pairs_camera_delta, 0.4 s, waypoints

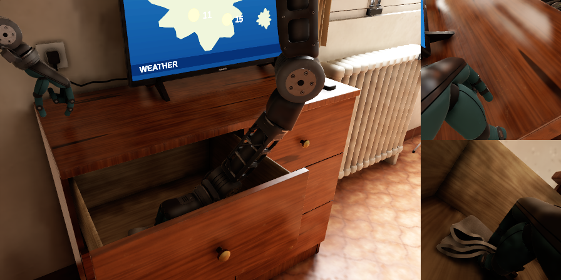R -125 258 872, -48 85 19, -74 -28 -61, 1, tips 18 34 125, 16 54 126, 6 45 63, -10 43 56. L -418 -77 904, -15 91 38, -84 8 -53, 28, tips 15 -17 125, 15 -77 126, 6 -43 74, -10 -40 66. Base. Camera 1278, 0 -88 -48

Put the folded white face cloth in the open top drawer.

R: position x=+1 y=-2 z=-1 rotation rx=+0.1 ry=+0.0 rz=-0.1 grip=+27 thumb thumb_x=-4 thumb_y=-17 thumb_z=+0 index index_x=-2 index_y=+24 index_z=-1 middle middle_x=+0 middle_y=+0 middle_z=+8 ring ring_x=+0 ring_y=-2 ring_z=+8 | L: position x=+0 y=+0 z=+0 grip=-1 thumb thumb_x=+0 thumb_y=+0 thumb_z=+0 index index_x=+0 index_y=+0 index_z=+0 middle middle_x=+0 middle_y=+0 middle_z=+0 ring ring_x=+0 ring_y=+0 ring_z=+0 | base forward=+0 left=+0 turn_left=+0.0
